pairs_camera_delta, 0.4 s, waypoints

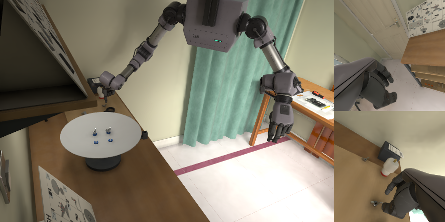R -399 -76 1652, -9 86 50, -16 -51 85, 10, tips 15 29 124, 22 64 126, 5 43 74, -11 40 66, -27 38 59. L 413 100 998, -9 86 50, 23 -47 85, 23, tips 15 -28 124, 22 -66 125, 5 -65 125, -11 -40 66, -27 -38 60. Base. Camera 857, 9 -86 -50

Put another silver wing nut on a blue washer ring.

R: position x=-1 y=+26 z=+14 rotation rx=+0.0 ry=-0.1 rz=+0.0 thumb thumb_x=+0 thumb_y=+0 thumb_z=+0 index index_x=+0 index_y=-1 index_z=+0 middle middle_x=+0 middle_y=+0 middle_z=+0 ring ring_x=+0 ring_y=+0 ring_z=+0 little little_x=+0 little_y=+1 little_z=+0 | L: position x=+0 y=+0 z=+0 grip=+1 thumb thumb_x=+0 thumb_y=+0 thumb_z=+0 index index_x=+0 index_y=+0 index_z=+0 middle middle_x=+0 middle_y=+0 middle_z=+0 ring ring_x=+0 ring_y=+0 ring_z=+0 little little_x=+0 little_y=+0 little_z=+0 | base forward=+0 left=+0 turn_left=+0.0
